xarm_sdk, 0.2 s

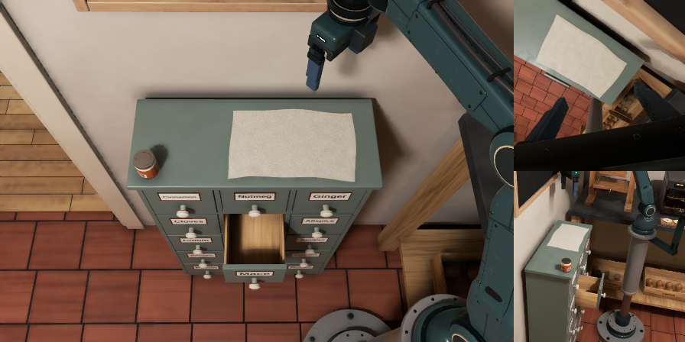R 452 -141 1175, 1 0 -100, -1 -100 0, 98. Camera 206 302 1792, 29 -31 -91, -71 -70 1
arm.set_servo_cartesian([451.5, -141.4, 1174.9, 179.9, -0.3, -0.3])
arm.set_gripper_position(755)

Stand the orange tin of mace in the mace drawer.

arm.set_servo_cartesian([469.8, -104.7, 1162.9, 179.6, -2.1, -2.3])
arm.set_gripper_position(587)
